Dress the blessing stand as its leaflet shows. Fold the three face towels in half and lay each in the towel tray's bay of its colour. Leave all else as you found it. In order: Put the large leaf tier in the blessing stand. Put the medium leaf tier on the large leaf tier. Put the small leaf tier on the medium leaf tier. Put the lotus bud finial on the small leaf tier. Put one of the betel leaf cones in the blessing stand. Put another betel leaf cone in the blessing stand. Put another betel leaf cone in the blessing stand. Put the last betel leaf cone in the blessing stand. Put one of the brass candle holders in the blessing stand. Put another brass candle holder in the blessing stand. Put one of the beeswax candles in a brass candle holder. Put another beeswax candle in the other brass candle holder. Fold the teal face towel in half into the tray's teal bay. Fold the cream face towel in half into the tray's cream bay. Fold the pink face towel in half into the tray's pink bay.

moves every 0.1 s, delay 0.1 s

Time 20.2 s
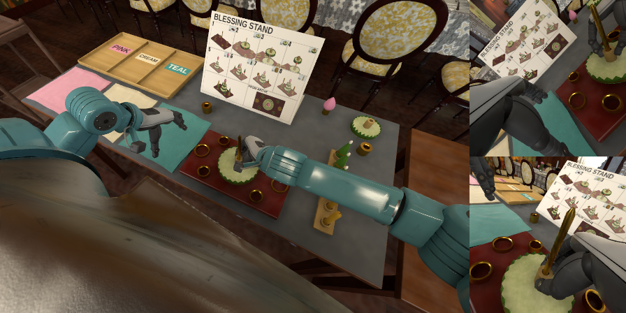C558 R501632328458591504505498600018t515534624i521567625m504567625e579575259 L451616336500600500446500416096t515512623i521394624m504394625e392589264 E532558

R500506500
R500505499
R500505499
R500506500
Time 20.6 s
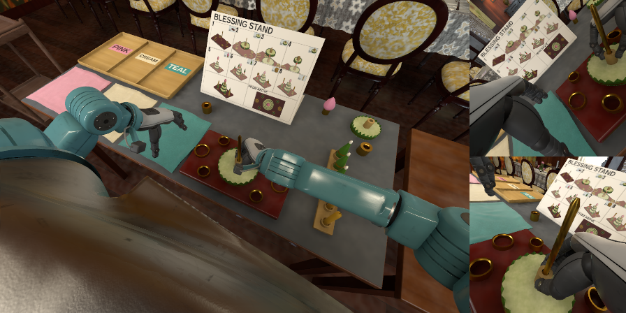C558 R501634327458591504505498600018t515534624i521567625m504567625e578576259 L451616336500600500446500416096t515512623i521394624m504394625e392589264 E532558

R500506500
R500499500
hold
hold
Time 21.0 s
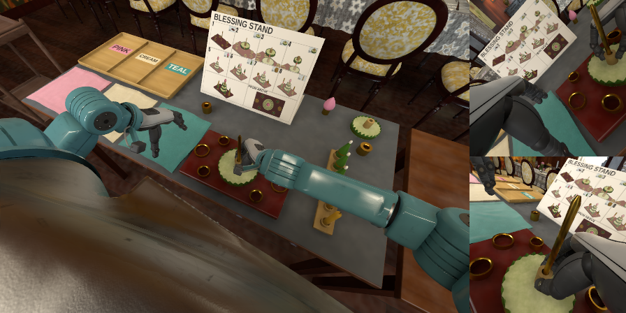C558 R501635328458591504505498600017t515534624i521567625m504566625e578576258 L451616336500600500446500416096t515512623i521394624m504394625e392589264 E532558

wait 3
R501500500t500510497i499493498m501496499
Rt500501500i500500501m500499500
Rt500499500i500501500m500501500
Rt500499500i500501500m500502500
Rt500498500i500502500m500502500
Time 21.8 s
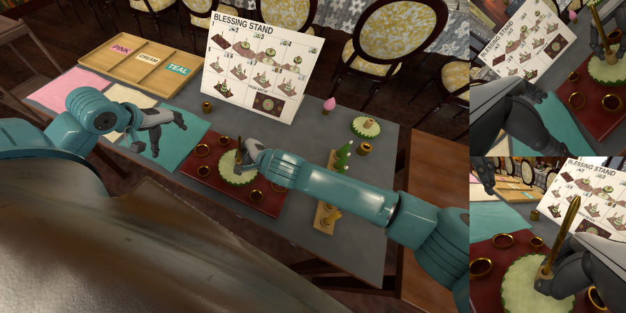C558 R501635328458591504505498600021t515532625i521569625m504568625e578576259 L451616336500600500446500416096t515512623i521394624m504394625e392589264 E532558

Rt500498500i500503500m500503500
Rt500487500i500509500m500508500
Rt500483500i500514500m500513500
Ri500510500m500510500
Ri500504500m500504500
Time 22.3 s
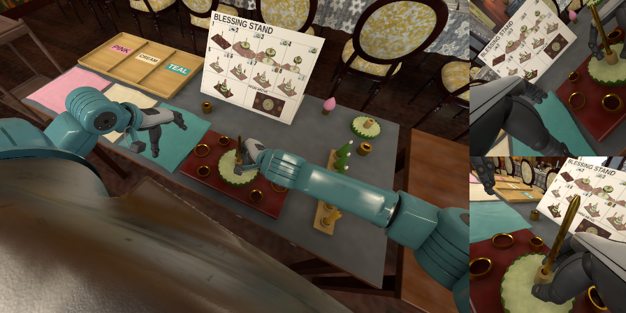C558 R501635328458591504505498600041t515521625i521578626m504576625e578576258 L451616336500600500446500416096t515512623i521394624m504394625e392589264 E532558

Ri500498500
hold
Rt500499500
hold
hold
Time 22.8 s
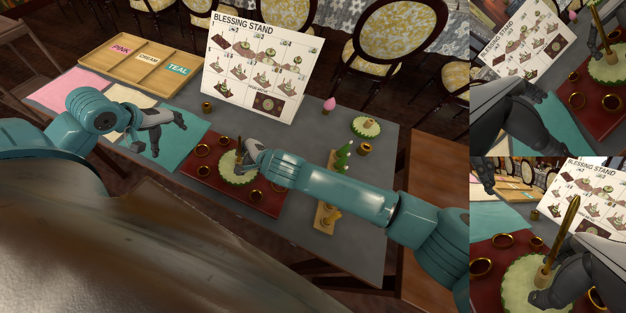C558 R501635328458591504505498600052t515514625i521580626m504580625e578576258 L451616336500600500446500416096t515512623i521394624m504394625e392589264 E532558

R505495500
R511488500
R519480499
R525475499
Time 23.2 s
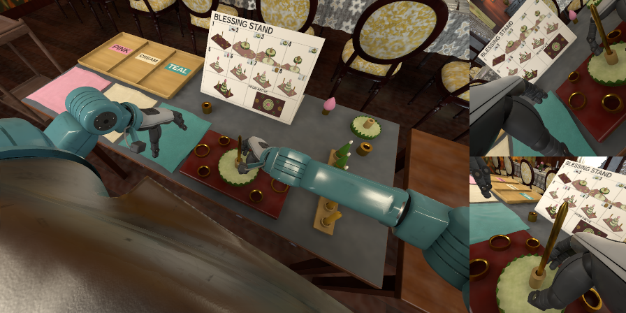C558 R504631327458591504505498600052t515514625i521580626m504580625e580575258 L451616336500600500446500416096t515512623i521394624m504394625e392589264 E532558

R529471500
R532471501
R535473502500503500500
R537475504500506501500
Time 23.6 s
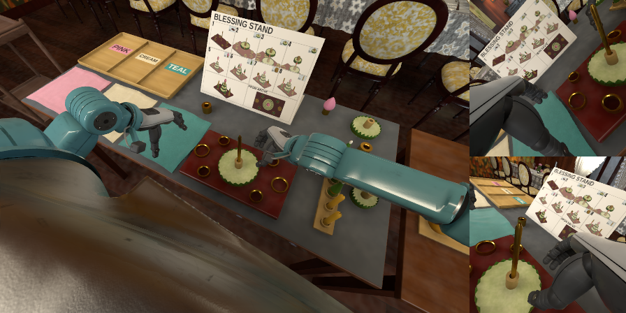C558 R517620328458591504505498600052t515513625i521580626m504580625e591566256 L451616336500600500446500416096t515512623i521394624m504394625e392589264 E532558

R539479506499508502500
R541482507499510502500
R541483508500511501500
R541484509500511501500
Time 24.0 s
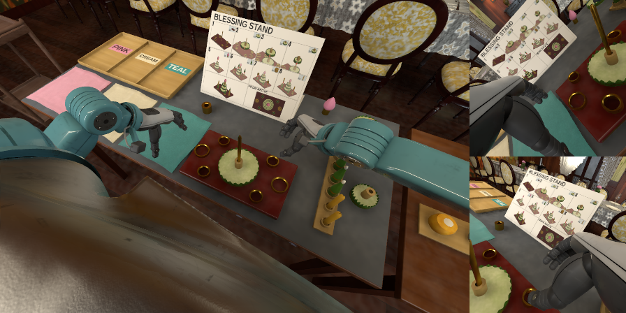C558 R534611330457590509518499598052t515513625i521580626m504580625e601560251 L451616336500600500446500416096t515512623i521394624m504394625e392589264 E532558

R540484509500510502500
R541484509499510502500
R541486509500511502500
R542489510500512501500
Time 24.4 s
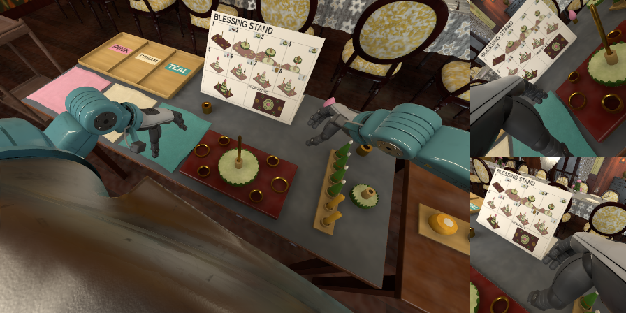C558 R551604334457589516533500594052t515513625i521580626m504580625e607555245 L451616336500600500446500416096t515512623i521394624m504394625e392589264 E532558

R542492511500512501500
R543494512500513501500
R542497512501514501500
R542498512501514500500
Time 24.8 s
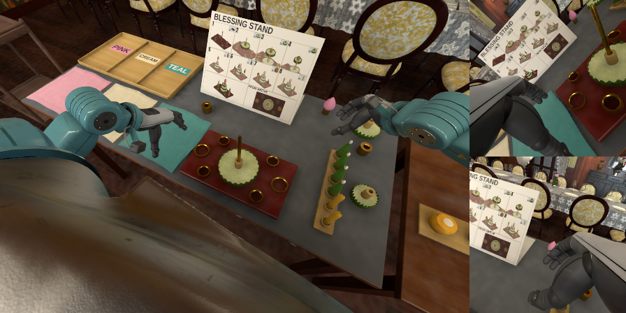C558 R569601339458588524550500587052t515513625i521580626m504580625e610553242 L451616336500600500446500416096t515512623i521394624m504394625e392589264 E532558

R543498512501513500500
R542497512501513501500
R538498511501512501500
R533498510500511500500
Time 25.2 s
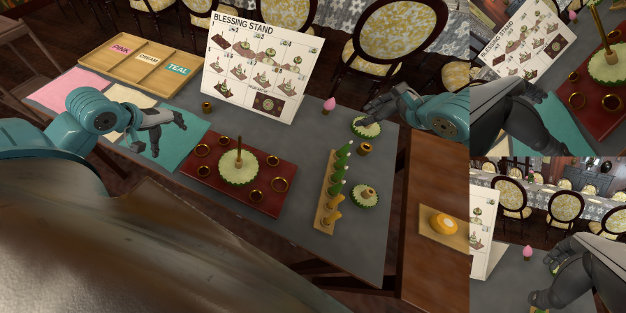C558 R588600345463587532566500575052t515513625i521580626m504580625e611552240 L451616336500600500446500416096t515512623i521394624m504394625e392589264 E532558

R524498508500508500500
R516499505500505500500
R508500502501503500500
R503500501
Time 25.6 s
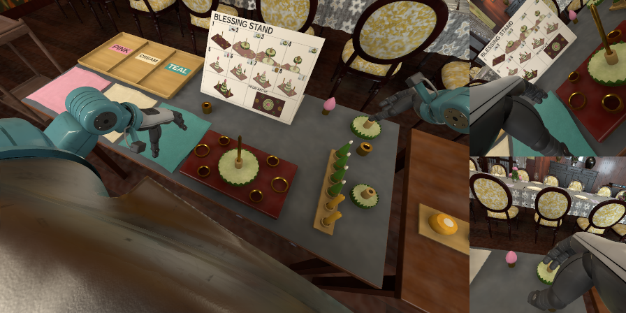C558 R597599348466587536573500568052t515513625i521580626m504580625e611552242 L451616336500600500446500416096t515512623i521394624m504394625e392589264 E532558

hold
R500500500
hold
R501500499
R502500498 B500500502
R503500496 B501501504
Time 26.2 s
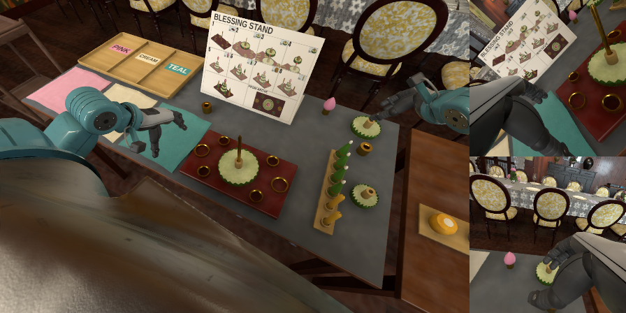C558 R597599348466587537574500568052t515513625i521580626m504580625e611552241 L451616336500600500446500416096t515512623i521394624m504394625e392589264 E532558

R505500494500501500500 B501502506
R508500492500502500500 B501502508
R509500490499502500500 B502502510
R511500487499502500500 B502502511
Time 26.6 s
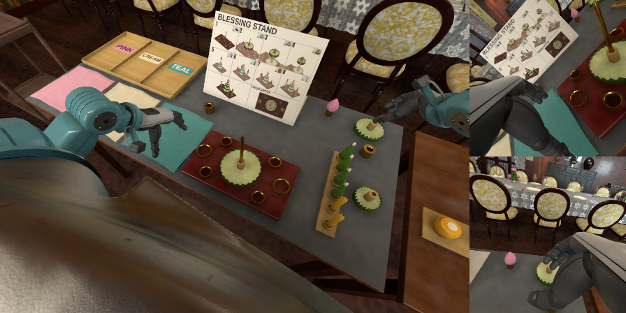C558 R600599345467586538575500567052t515513625i521580626m504580625e612552239 L451616336500600500446500416096t515512623i521394624m504394625e392589263 E532558

R513500486500503500500 B502503513
R514500484500503500500 B503504515
R514500482500503500500 B503504516
R515501481500504500500 B503504517
